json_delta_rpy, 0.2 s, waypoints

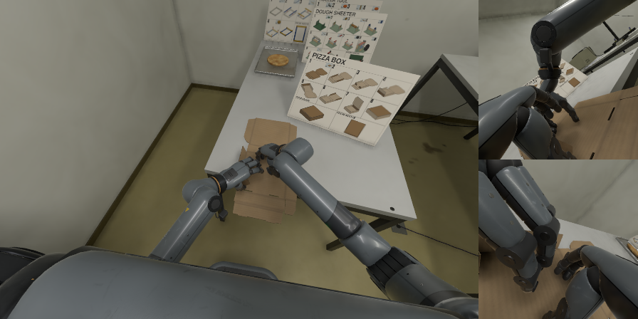R 548 -34 738, 0 1 -100, 80 60 0, 63, tips 15 5 123, 27 84 124, 6 85 124, -16 87 121. L 455 17 775, 41 -40 -82, -59 56 -57, 72, tips 17 -2 124, 28 -91 125, 6 -91 125, -17 -91 121. Base. Camera 119 11 1363, 57 9 -82, 15 -99 0

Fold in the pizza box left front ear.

{"right": {"position": {"x": -2.0, "y": -1.2, "z": -11.5}, "rotation": {"roll": 0.2, "pitch": 0.2, "yaw": -0.3}, "grip": 0.64, "thumb": {"thumb_x": 2.5, "thumb_y": 2.7, "thumb_z": 0.5}, "index": {"index_x": -0.3, "index_y": 0.5, "index_z": 0.2}, "middle": {"middle_x": 0.0, "middle_y": 0.8, "middle_z": 0.5}, "ring": {"ring_x": -0.2, "ring_y": -0.2, "ring_z": 0.0}}, "left": {"position": {"x": -11.6, "y": 4.8, "z": 2.4}, "rotation": {"roll": -0.2, "pitch": -0.3, "yaw": -0.5}, "grip": 0.73, "thumb": {"thumb_x": -1.0, "thumb_y": -1.9, "thumb_z": 0.1}, "index": {"index_x": 0.4, "index_y": -0.1, "index_z": 0.1}, "middle": {"middle_x": 0.0, "middle_y": -0.3, "middle_z": 0.0}}}
